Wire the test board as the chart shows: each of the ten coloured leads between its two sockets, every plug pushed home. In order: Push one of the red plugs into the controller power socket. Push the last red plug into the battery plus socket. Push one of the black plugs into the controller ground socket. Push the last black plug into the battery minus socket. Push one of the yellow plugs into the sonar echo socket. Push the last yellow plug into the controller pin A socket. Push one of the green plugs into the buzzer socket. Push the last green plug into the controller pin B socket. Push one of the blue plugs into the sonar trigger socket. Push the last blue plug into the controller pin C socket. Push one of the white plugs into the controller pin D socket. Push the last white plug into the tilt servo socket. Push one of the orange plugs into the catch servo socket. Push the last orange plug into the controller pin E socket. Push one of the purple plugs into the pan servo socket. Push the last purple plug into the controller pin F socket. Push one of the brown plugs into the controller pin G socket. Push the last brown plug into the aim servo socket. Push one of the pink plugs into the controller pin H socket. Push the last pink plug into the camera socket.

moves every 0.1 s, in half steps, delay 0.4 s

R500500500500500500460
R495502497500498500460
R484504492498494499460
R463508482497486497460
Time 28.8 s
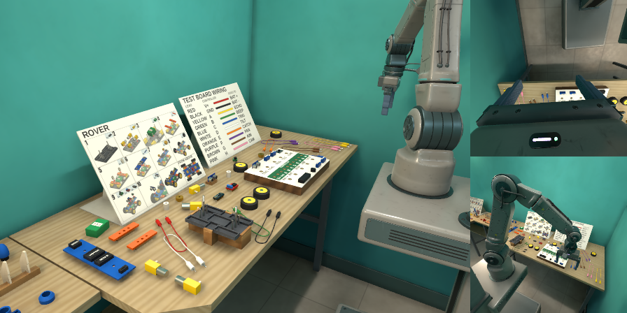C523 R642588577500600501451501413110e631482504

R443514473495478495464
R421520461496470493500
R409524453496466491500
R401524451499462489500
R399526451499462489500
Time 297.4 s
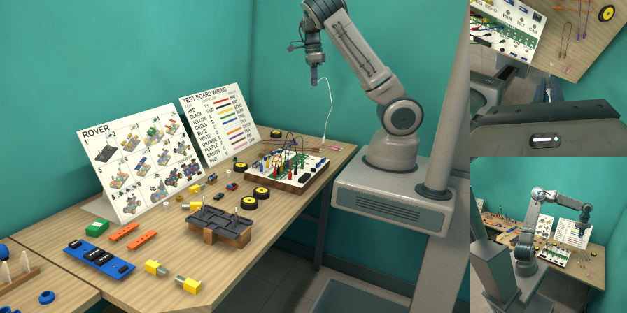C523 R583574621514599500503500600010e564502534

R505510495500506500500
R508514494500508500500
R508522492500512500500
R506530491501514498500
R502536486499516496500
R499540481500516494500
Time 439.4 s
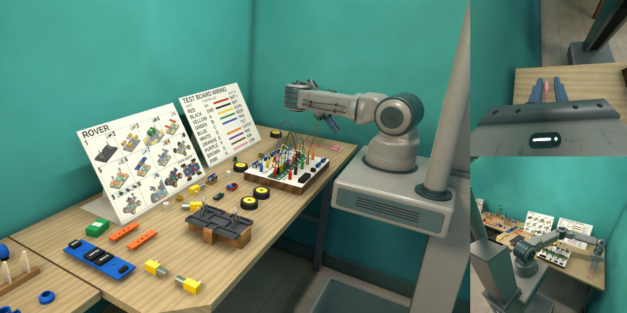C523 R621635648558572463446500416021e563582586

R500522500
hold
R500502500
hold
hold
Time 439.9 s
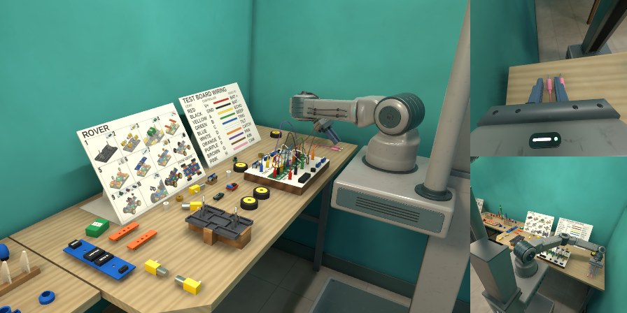C523 R623647649560568459443500418021e569590589

R500502500
R502506499500498500500
R505510497501496498500
R503510497
R500510500498498499500
R500512500
R502512501
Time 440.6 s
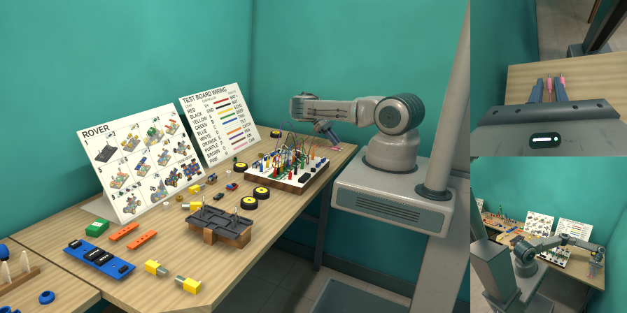C523 R623648649560569459444500417021e569591589

R500512500
R500510500
R500512500
R500510500
R500500500
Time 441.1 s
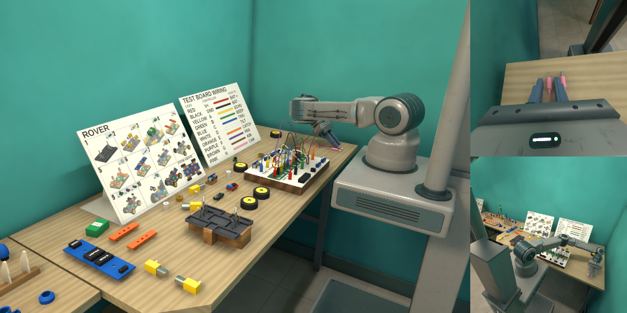C523 R624651649561568460445500417021e569592588

hold
hold
hold
hold
hold
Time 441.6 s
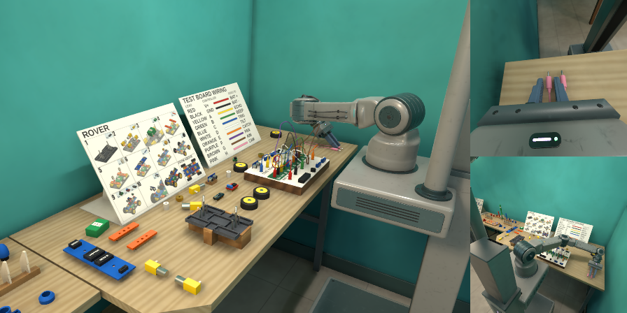C523 R624652649561568459445500417021e569593589

R500500500502500501479
hold
hold
R500500500
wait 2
R500498500
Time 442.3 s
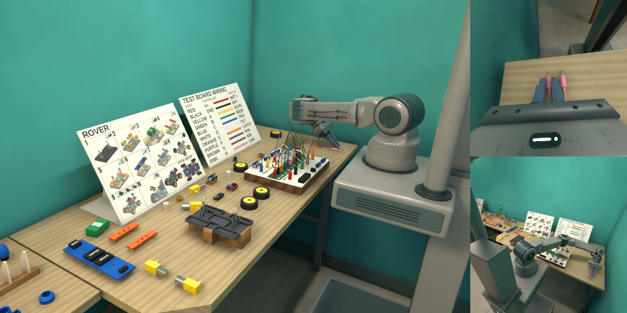C523 R624652649561568460445500417010e569593588

R500492500
R500486500500498500500
R498478499500494500500
R498472499499488502500
R498466501501482502500
R498464501503476505500
R493464502503470505500
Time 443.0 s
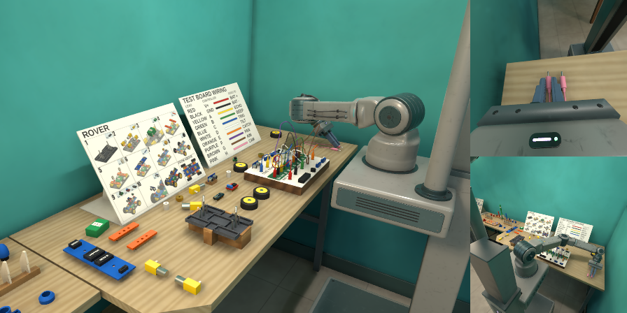C523 R624650649561568461446501416010e568592588

R493468502502464507500
R493472502502462507500
R493472502502462509500
R493474504502460509500
R493474504502460509500
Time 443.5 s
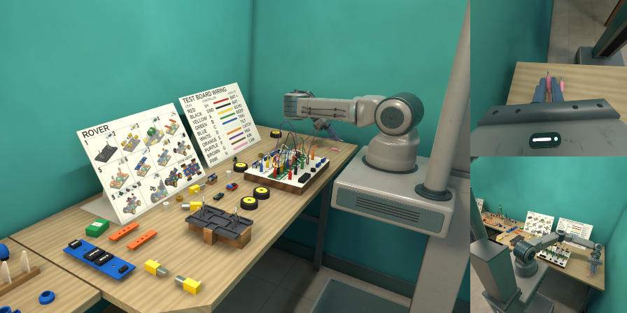C523 R622641649565572477467500406010e557586580

R493474502500460508500
R491472502500460508500
R491472502500460508500
R491474502500462508500
R493474502498462508500
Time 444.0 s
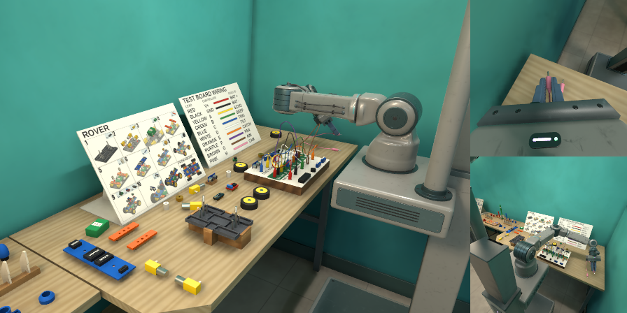C523 R621635650564577499497500400010e549579572

R493474502496460509500
R493472502496460509500
R491474502496460509500
R491474502496460507500
R491474502496460507500
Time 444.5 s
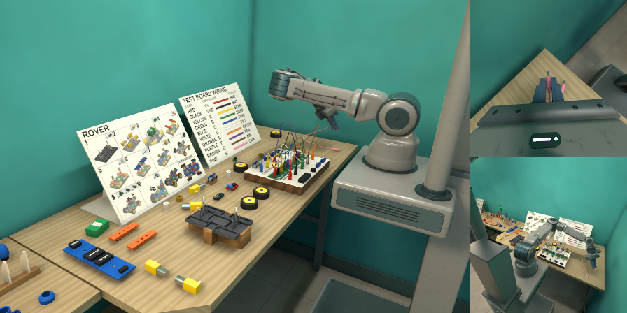C523 R619628651555581519532500405010e544565565

R491474502494462507500
R491474502494462507500
R489474501492460506500
R490474499492460506500
R490474499492460506500
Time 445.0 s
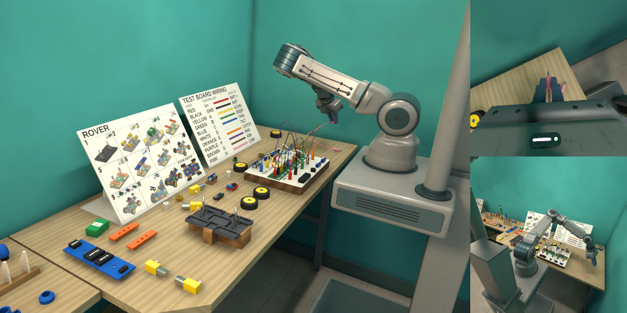C523 R617622651540586533563500422010e548544562

R490476499492460506500
R488474499492460506500
R488474499491460504500
R490474499491462504500
R488476499491462504500
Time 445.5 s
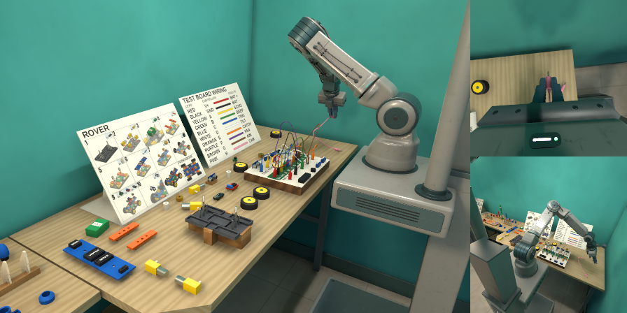C523 R614615651523589538586500448010e559524562

R490476499491460502500
R488474499491460502500
R488474499491460502500
R488474499489460501500
R490474499490460499500
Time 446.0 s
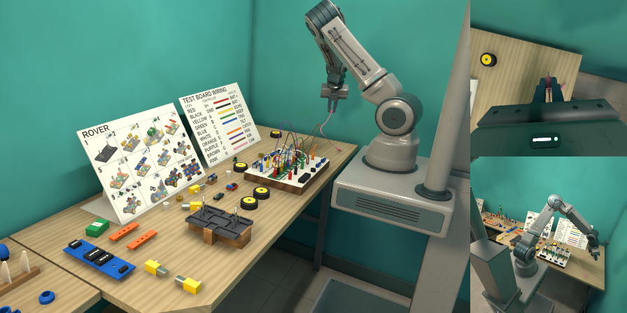C523 R611609651507593537598500480010e571511562

R490476499490462499500
R488476497492462500500
R490474497490462497500
R488474499490460497500
R490476499491460496500
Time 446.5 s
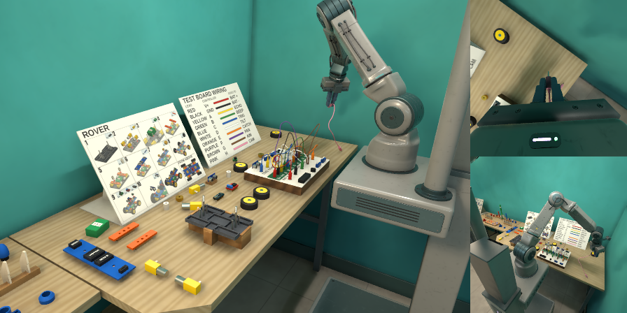C523 R608602651495595530599500516010e580505562

R490476499493460496500
R490474497493462496500
R488474497493462496500
R489474495493460494500
R489476495493460494500
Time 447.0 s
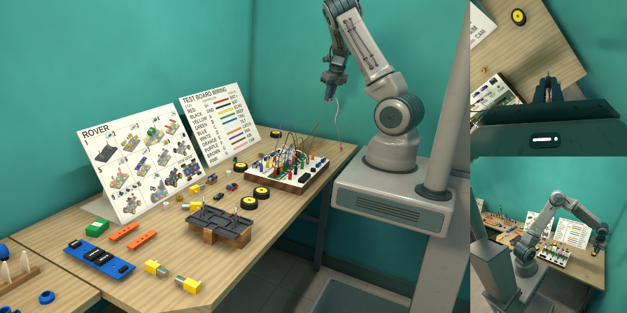C523 R606595650489598519586499552010e585502563

R489476493493460494500
R489478493493462494500
R490478491494462492500e497500497
R488478491494460492500e495500495
R489478489496460493500
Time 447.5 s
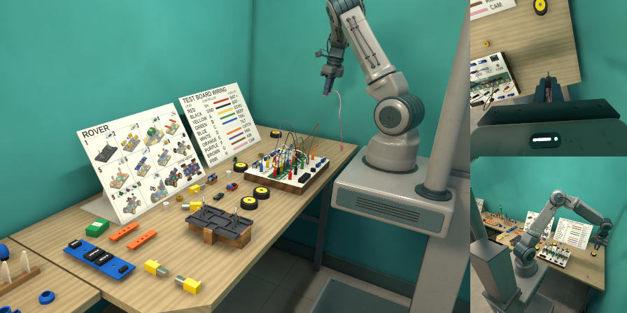C523 R603589649489599510565499576010e587501563

R489478489496460493500
R489478487496462491500
R489480487498464491500
R491480487498466491500e488496484
R493484488498470493500e477502486
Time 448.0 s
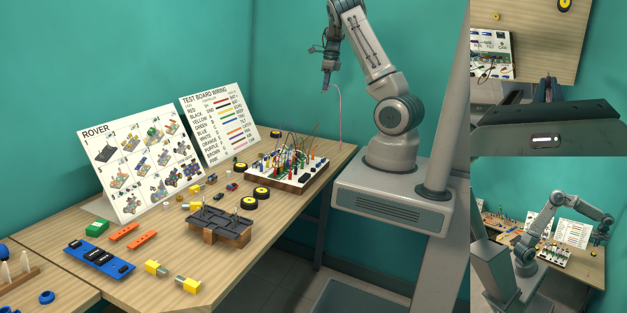C523 R600583647494600503536500593010e588501562

R492486492500472494500e472506488
R494488492499476496500e474506489
R496488493499480496500e476506489
R495492495499486496500e482506491
R497494497501488496500e486504492
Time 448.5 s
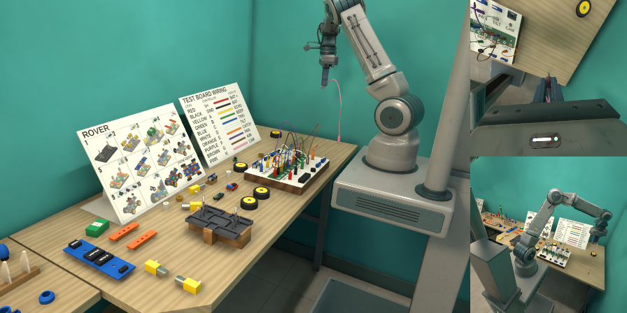C523 R598579644501600500506500600010e586500559

R497496497501492498500
R499496498500496500500
R498500499500498500500
R500500500
hold
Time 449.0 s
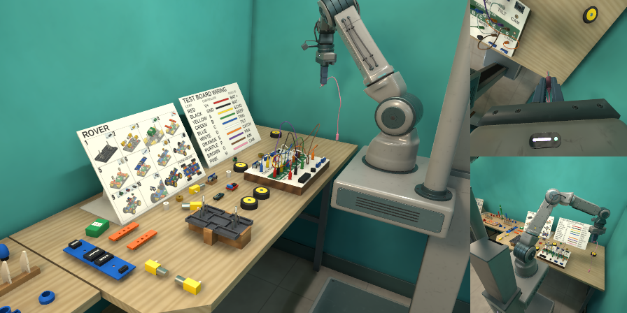C523 R597576642504600501491500600010e580501557

hold
hold
hold
hold
hold
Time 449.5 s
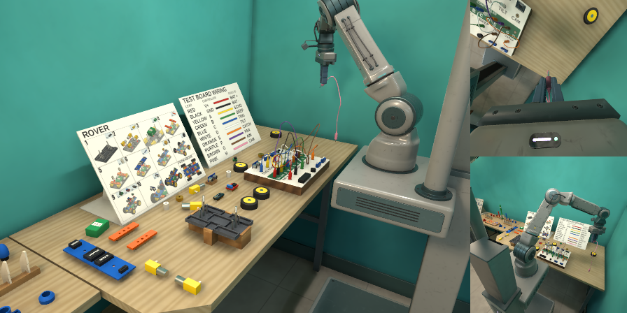C523 R597576642504600501490500599010e580501556

hold
hold
hold
hold
hold
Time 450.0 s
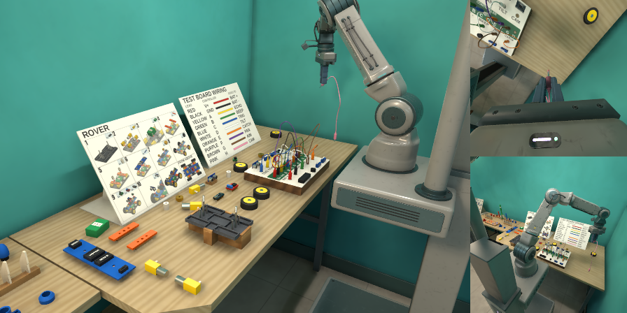C523 R597576642504600501490500599010e580501556

hold
hold
hold
hold
hold
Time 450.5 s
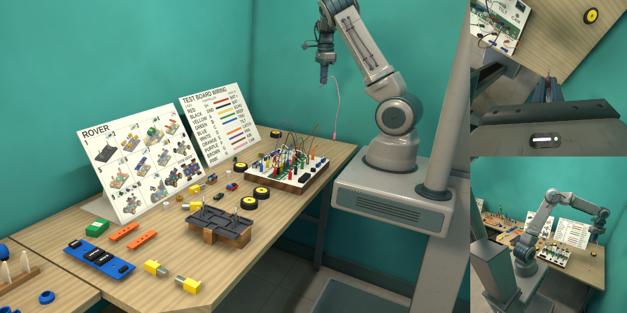C523 R597576642504600501490500599010e580501556

hold
hold
hold
hold
hold
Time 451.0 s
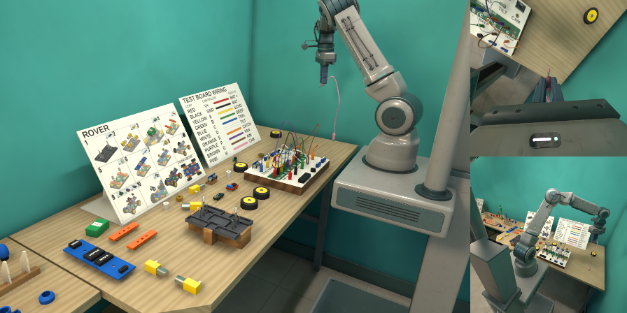C523 R597576642504600501490500599010e580501556

hold
hold
hold
hold
hold
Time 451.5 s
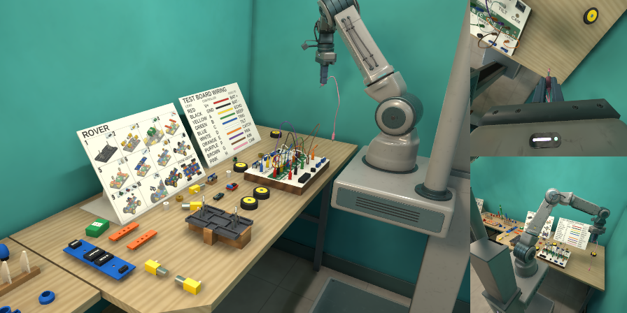C523 R597576642504600501490500599010e580501556

R500502500
R500506500
R498514499
R498522499
R495528497501500498500
R493532494501502496500
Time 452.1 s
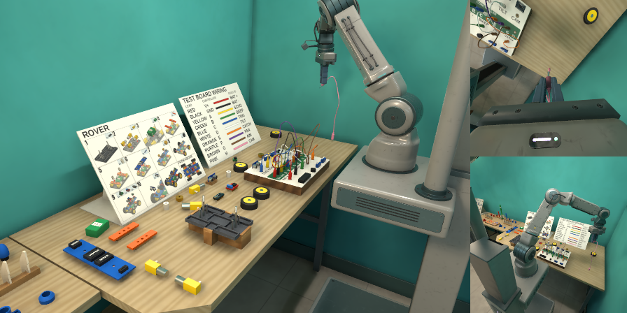C523 R597577642504600501490500599010e580501556

R487534493500504492500
R484538490501506490500
R479546486501510488500e453528490
R474550481502512484500e433544486
R467552475501512480500e424552482
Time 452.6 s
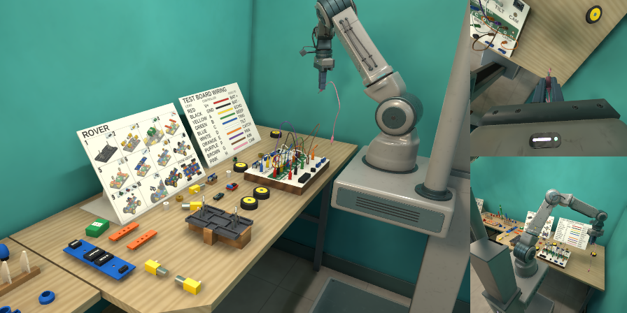C523 R595583641506600501490499600010e578502557

R460550471500514475500
R457548466499518473500
R454548463498522468500e420580473
R451548464496522468500e416598474
R451548464496522468500e427600479
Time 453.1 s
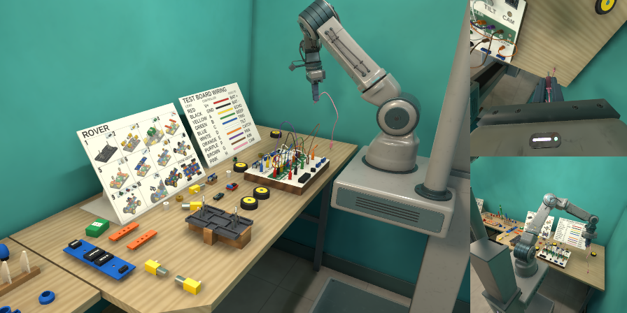C523 R589595637520598501500499600010e565511554

R456550464494522467500e443592487
R460556465494522469500e456588493
R464562466493518473500
R470566465494516478500
R479564461495514480500
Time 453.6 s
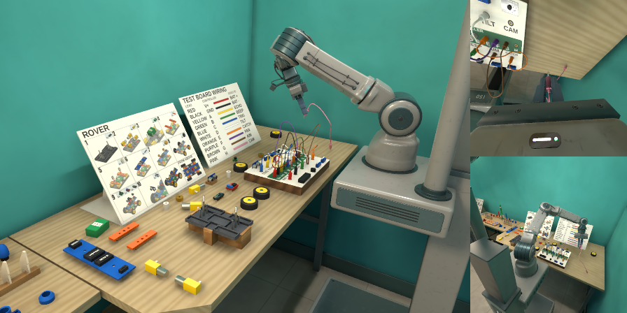C523 R576609626547588491520499598010e543535547

R487560457494512484500
R496556453494508490500
R504550453497506495500
R512540456
R514530456
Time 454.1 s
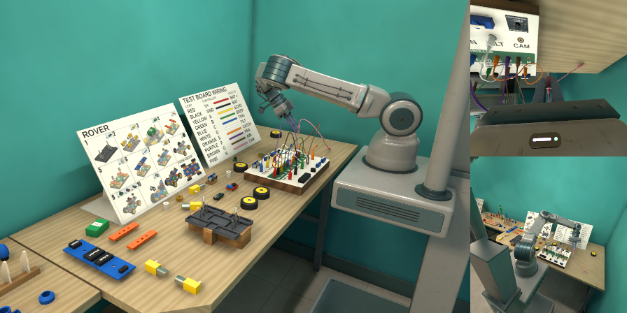C523 R569623618561576480533499595010e537551546

R512520464
R509512473
R506506485
R504504493
hold
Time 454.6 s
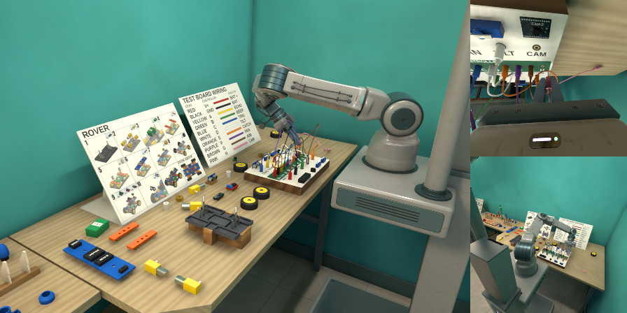C523 R571634606563574476536500593010e534557540

hold
hold
hold
hold
hold
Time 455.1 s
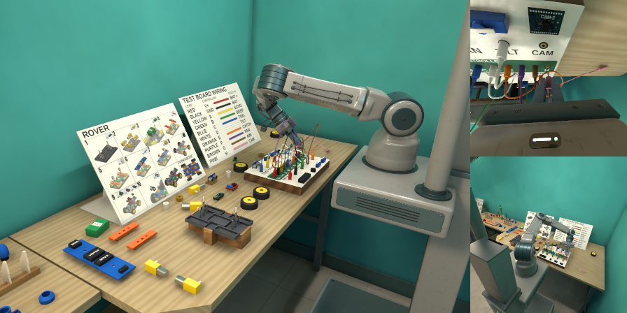C523 R572636604563574476536500593010e533557537

hold
hold
R500504500
R500508500
R500512500
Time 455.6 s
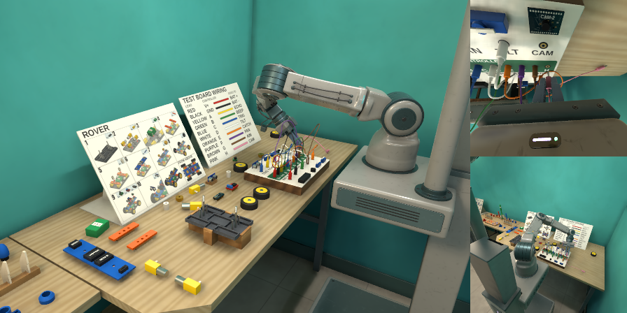C523 R572636604563574476536500593010e533557537

R500512500
R500512500
R500512500
R500512500
R500510500
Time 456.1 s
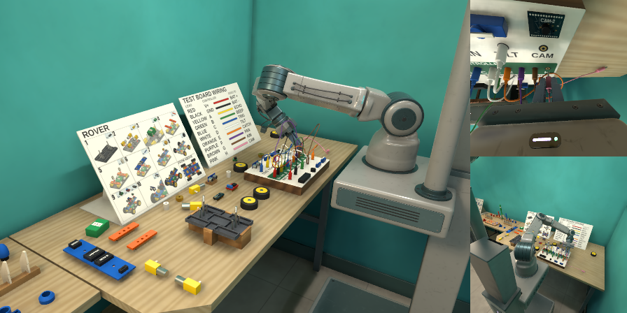C523 R572637604563574476536500593010e533558537

R501510502
hold
hold
R500502500
hold
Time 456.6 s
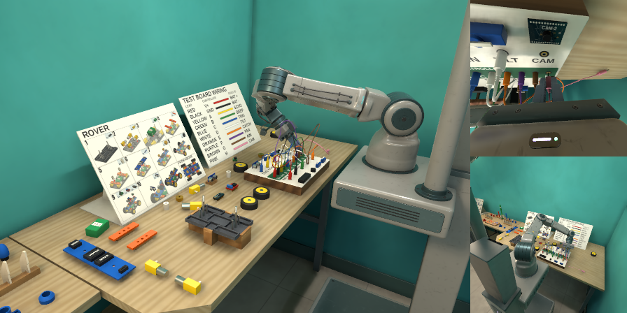C523 R572640604563574476536500593010e533559538

hold
R499504502
R501508502
R501512502
R502514501
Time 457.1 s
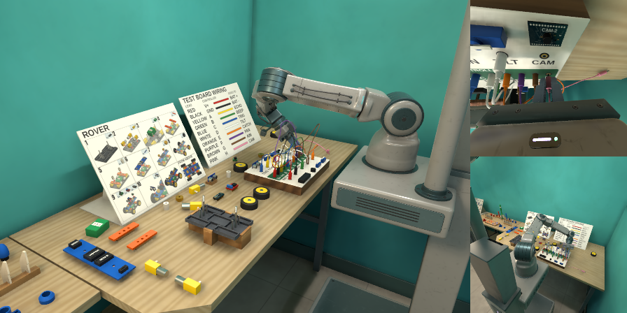C523 R572641603563574476536500593010e533560538

R502516501
R502518501
hold
hold
R502506501
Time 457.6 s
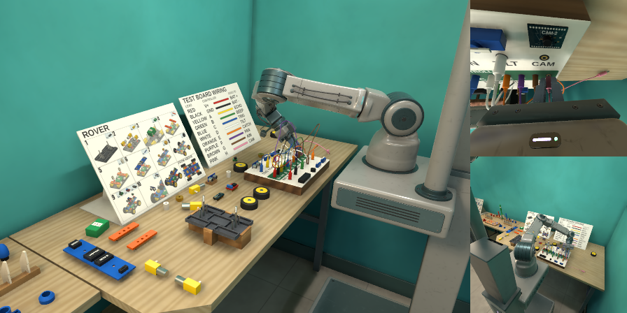C523 R572641604563573476536500593010e533560539

R502504501
hold
hold
R500500500500500500500
hold
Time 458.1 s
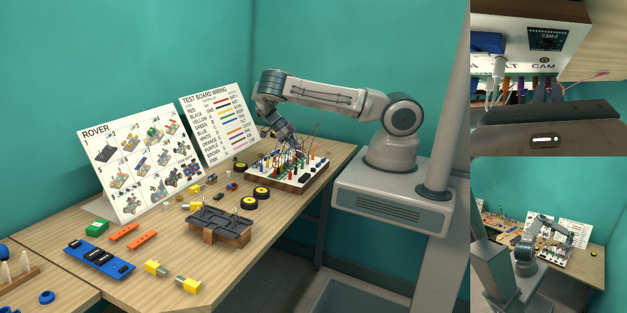C523 R572642604563574476536500593010e533561539

hold
hold
R500500500500500500510
R500500500500500500508
hold
R495494503
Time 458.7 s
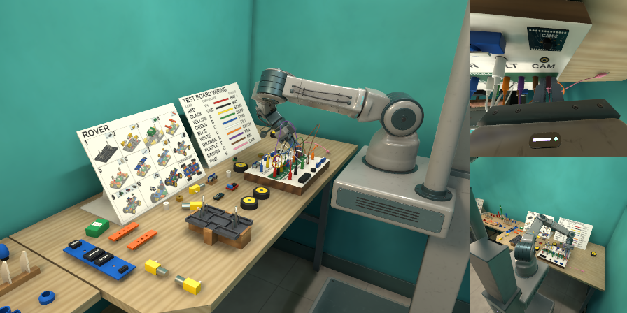C523 R572642604563574476536500593010e533561539

R490488506
R479474509
R472460513
R472446526502502501500
R482438539501506502503
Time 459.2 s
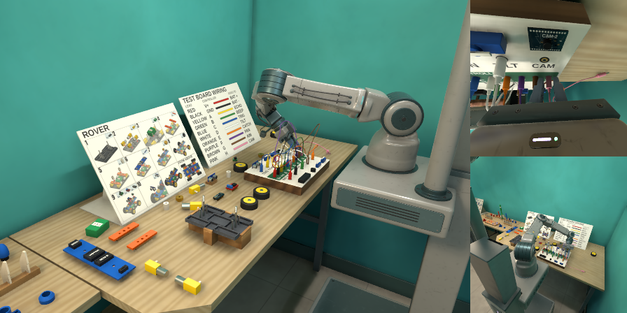C523 R571641604563574476536500593018e533560539

R497438551502512507500
R510440556504516509500
R522450549507522514500
R527458540509524519500
R530466529513528522500
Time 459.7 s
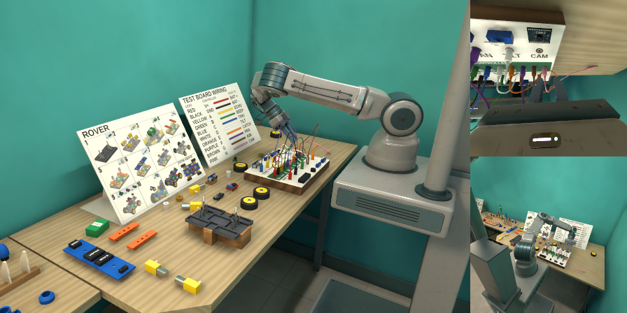C523 R565629610562575475538500592021e534556541

R532470521515528523500
R531474514517530521500
R529474514519530522500e521460508
R529474516520530520500
R531474516520528518500
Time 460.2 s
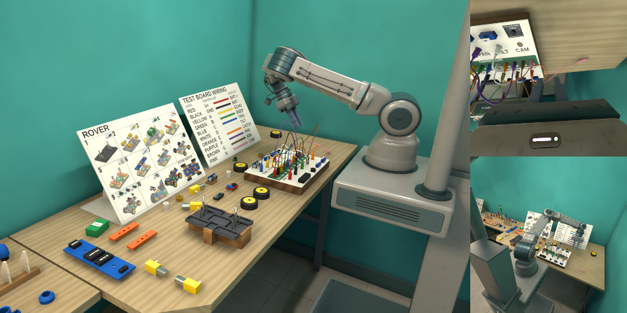C523 R572617621541586470559500581021e543543554

R531478514520528518500
R531484514522528518500
R532494513523530516500
R534502511523530514500
R534506511526530513500
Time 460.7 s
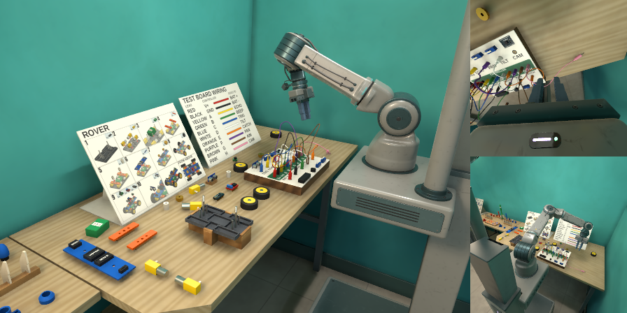C523 R579611625521595477576499565021e547535555

R536508514526530511500
R534510511526530511500
R534510511527528509500
R534510511527528507500e499492489
R534510511528530505500e496498491
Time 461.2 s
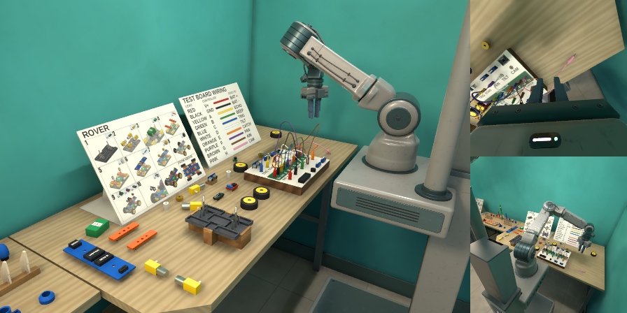C523 R588611628503600494590500543021e552527555

R534516511528530505500e494500492
R530522510528530503500
R527532509529528501500
R523540508527528501500
R525544509527530499500
